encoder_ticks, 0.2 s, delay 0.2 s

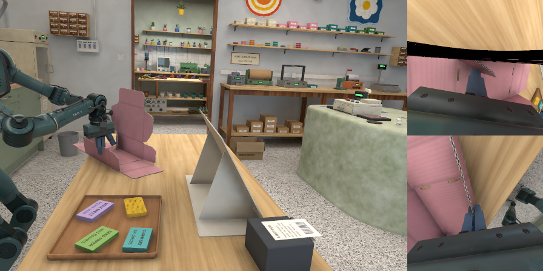R joints 49 29 -47 88 55 -100 105, 513 -173 853, 6 8 -99, -90 -43 -9, 2. L joints 58 21 -73 86 45 -61 86, 565 7 836, 46 -31 -83, 27 -84 47, 0. Torso joints 387. Base. Camera 523 -1438 1244, 31 92 -24, 95 -31 5
2607,2382,1513,3054,2671,912,3240,2,2711,2287,1214,3021,2558,1350,3031,0,387,0,0,2048

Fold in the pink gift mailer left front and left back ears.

2602,2377,1508,3039,2670,917,3238,0,2728,2249,1214,2937,2561,1359,2995,0,386,0,0,2048
